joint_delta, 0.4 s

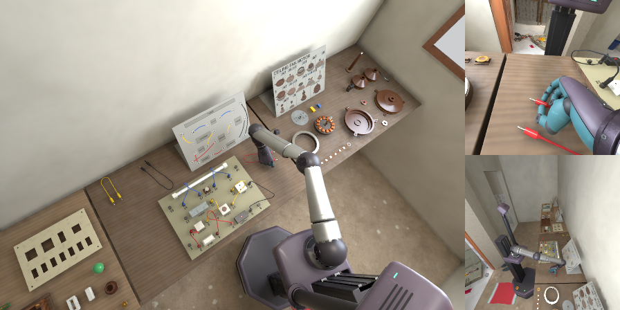R joints 10 87 39 42 -48 106 -142, 569 -46 12, -7 -45 -89, -99 16 0, 1, tips 18 34 106, 18 57 108, 7 44 67, -10 42 60, -21 40 54. Torso joints 724. Base. Camera 162 458 1323, 35 -21 -91, -32 -94 9

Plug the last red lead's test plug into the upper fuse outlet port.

R501495501503501503501499t501503499i501497499m500500500r500500501l500500501
